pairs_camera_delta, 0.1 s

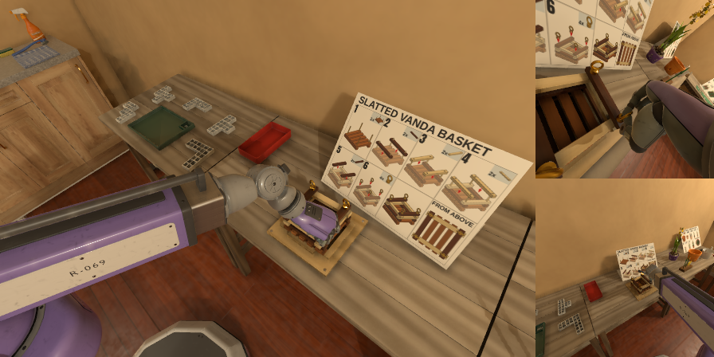R 132 140 679, 13 67 73, 96 10 -26, 0, tips 15 44 101, 20 50 102, 7 33 71, -8 29 65, -17 31 57. Base. Camera 1485, -14 -67 -73

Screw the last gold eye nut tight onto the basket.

position x=+0 y=+0 z=+2 rotation rx=+3.0 ry=+16.5 rz=+17.6 thumb thumb_x=+5 thumb_y=+12 thumb_z=-8 index index_x=+3 index_y=-11 index_z=-10 middle middle_x=+0 middle_y=+0 middle_z=+0 ring ring_x=+0 ring_y=+0 ring_z=-1 little little_x=+1 little_y=+0 little_z=+1 | base forward=+0 left=+0 turn_left=+0.0
